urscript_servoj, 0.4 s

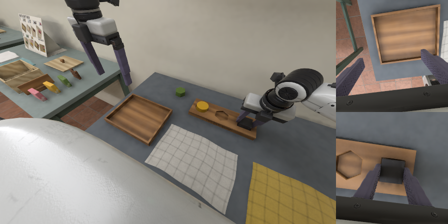R joints 83 31 -84 94 67 -85 64, 558 -125 41, 31 -1 -95, -1 -100 1, 49. L joints -8 118 21 109 121 -92 27, 363 389 220, 0 0 -100, 0 -100 0, 128. Torso joints 336. Base. Camera 138 37 450, 56 31 -76, 48 -88 0
servoj([1.4421, 0.5343, -1.4718, 1.6466, 1.1750, -1.4778, 1.1213]) # right
rq_move(157) # right
servoj([-0.1322, 2.0663, 0.3750, 1.9096, 2.1059, -1.5993, 0.4757]) # left
rq_move(0) # left
set_torso([0.336])
set_base([0.000, 0.000, 0.0000])

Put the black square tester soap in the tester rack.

rq_move(114) # right
set_base([0.000, 0.000, 0.0001])
